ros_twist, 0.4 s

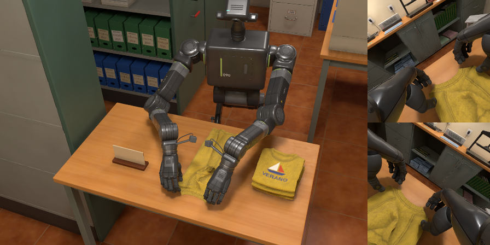R 674 -155 39, -5 21 -98, 100 -1 -5, 37, tips 15 21 124, 21 73 125, 4 73 125, -13 74 122, -28 76 109. L 701 -18 40, -11 -18 -98, -95 30 6, 37, tips 15 -21 124, 21 -73 125, 4 -73 125, -12 -74 121, -28 -76 109. Base. Camera 1717 157 1260, -75 -20 -64, -22 98 -5

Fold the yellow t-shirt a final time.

right_twist: {linear: {x: 0.003, y: 0.001, z: -0.022}, angular: {x: 0.00, y: 0.00, z: -0.02}}
right_gripper: {position: 0.037}
right_thumb: {thumb_x: 0.000, thumb_y: 0.000, thumb_z: 0.000}
right_index: {index_x: 0.000, index_y: 0.000, index_z: 0.000}
right_middle: {middle_x: 0.000, middle_y: 0.000, middle_z: 0.000}
right_ring: {ring_x: 0.000, ring_y: 0.000, ring_z: 0.000}
right_little: {little_x: 0.000, little_y: 0.000, little_z: 0.000}
left_twist: {linear: {x: 0.006, y: -0.005, z: -0.023}, angular: {x: 0.00, y: 0.00, z: 0.00}}
left_gripper: {position: 0.037}
left_thumb: {thumb_x: 0.000, thumb_y: 0.000, thumb_z: 0.000}
left_index: {index_x: 0.000, index_y: 0.000, index_z: 0.000}
left_middle: {middle_x: 0.000, middle_y: 0.000, middle_z: 0.000}
left_ring: {ring_x: 0.000, ring_y: 0.000, ring_z: 0.000}
left_little: {little_x: 0.000, little_y: 0.000, little_z: 0.000}
cmd_vel: {linear: {x: 0.000, y: 0.000}, angular: {z: 0.000}}
